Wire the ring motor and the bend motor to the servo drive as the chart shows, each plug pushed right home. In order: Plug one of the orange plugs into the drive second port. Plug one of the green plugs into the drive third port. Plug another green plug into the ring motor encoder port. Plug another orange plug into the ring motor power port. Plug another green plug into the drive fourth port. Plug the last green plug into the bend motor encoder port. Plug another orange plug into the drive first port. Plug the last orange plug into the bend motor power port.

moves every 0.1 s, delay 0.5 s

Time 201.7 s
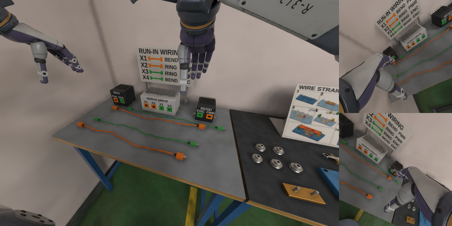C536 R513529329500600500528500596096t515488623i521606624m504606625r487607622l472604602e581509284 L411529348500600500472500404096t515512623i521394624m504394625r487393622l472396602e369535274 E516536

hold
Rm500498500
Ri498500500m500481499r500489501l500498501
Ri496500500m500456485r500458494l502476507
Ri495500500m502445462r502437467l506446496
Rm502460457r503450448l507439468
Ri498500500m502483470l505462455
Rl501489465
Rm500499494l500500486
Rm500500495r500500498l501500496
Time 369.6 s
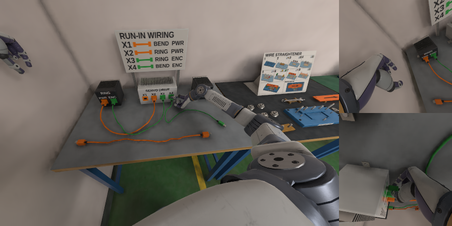C546 R506624405409508541501599483004t511533624i516558626m507546563r489543556l478542551e594594320 L369544353500600500530500405023t515479625i515427626m506456574r490460566l479461559e382546266 E474546

R499499510
hold
R499500511t509536482i508461477
R499500511
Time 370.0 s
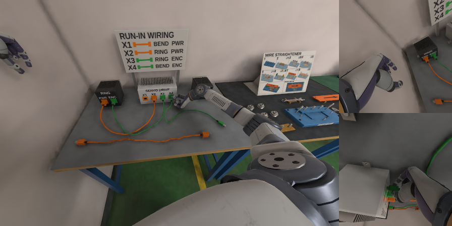C546 R506624406409508541501598483004t510533624i516558626m507546563r489543556l478542551e593594321 L369544353500600500530500405023t515479625i515427626m506456574r490460566l479461559e382547267 E474546

R499500511
hold
hold
hold
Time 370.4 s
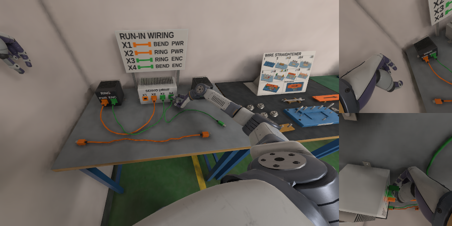C546 R506624406409509541501598482004t510534623i516559626m507546563r489543556l478542551e593594322 L369544353500600500530500405023t515479625i515427626m506456574r490460566l479461559e382547267 E474546

hold
hold
hold
R498500509501502500500
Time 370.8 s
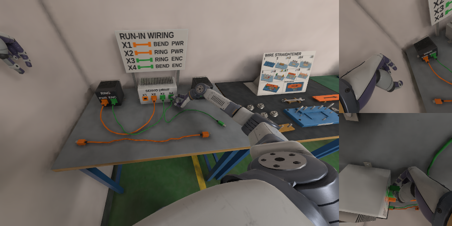C546 R506624407409508541501598482003t507535623i516559626m507546563r489543556l478542551e592594322 L369544353500600500530500405023t515479625i515427626m506456574r490460566l479461559e382547267 E474546

R498500509501503500500
R498500510501504500500
R498500510501504500500
R498500510501504500500
R498500511
R498500512501503500500
R497501512501503500500
R497501512
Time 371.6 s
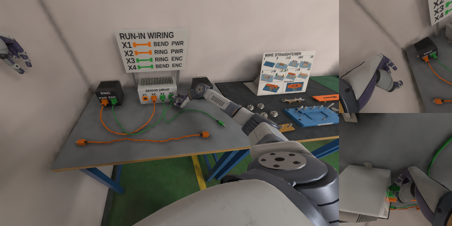C546 R505624407410508543501598482003t506535622i516559626m507546563r489543556l478542551e592594322 L368544353500600500530500405023t515479625i515427626m506456574r490460566l479461559e382547267 E474546

hold
hold
hold
hold
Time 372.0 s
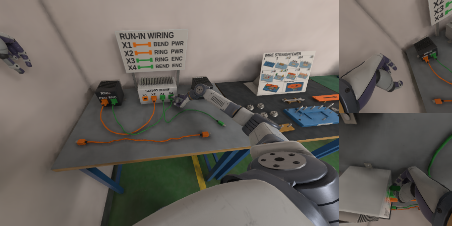C546 R506624408411508545500598482002t505536622i516559626m507546563r489543556l478542551e592594322 L369544353500600500530500405023t515479625i515427626m506456574r490460566l479461559e382547267 E474546

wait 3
R498500512501502500500
hold
R498500512501502501500
R498499512501502501500
hold
R498499511500502501500
R499498511
hold
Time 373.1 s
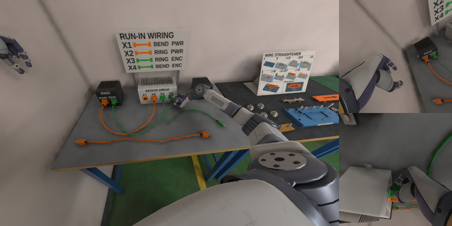C546 R506623408412508546500598481002t504536621i516560626m507546563r489543556l478542551e592594322 L368544353500600500530500405023t515479625i515427626m506456574r490460566l479461559e382547267 E474546

hold
hold
hold
hold
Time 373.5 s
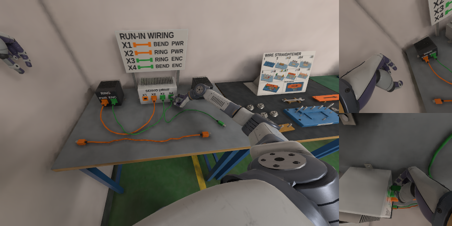C546 R506623408412508546498598480001t503537621i516560626m507546563r489543556l478542551e592594322 L369544353500600500530500405023t515479625i515427626m506456574r490460566l479461559e382547267 E474546

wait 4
R499498511501502501500
R499498512
R499497512500502500500
hold
R499497510501502500500
R499497511501503500500
hold
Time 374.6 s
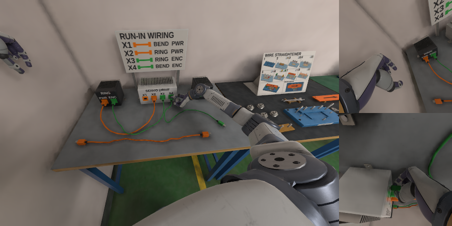C546 R506623408412508547498598479001t503537621i516560626m507546563r489543556l478542551e592594322 L369544353500600500530500405023t515479625i515427626m506456574r490460566l479461559e382547267 E474546

R498497511500502500500
hold
R498497512
R498497511501502501500
